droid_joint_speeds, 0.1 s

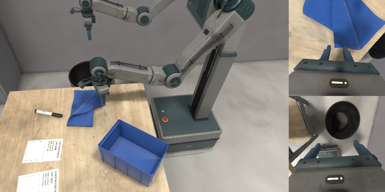R joints 45 0 64 0 -109 0, 724 -241 901, 0 0 -100, 0 -100 0, 110. L joints 35 8 73 9 -108 18, 674 304 854, 1 -4 -100, 34 -94 4, 40. Torso joints 792. Camera 647 1048 1660, -17 -67 -73, -98 17 8

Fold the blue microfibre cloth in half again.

[0.00, 0.00, 0.01, 0.00, 0.00, 0.00, 0.00, -0.23, -0.09, 0.05, -0.10, 0.28, 0.35, 0.64, -0.001]
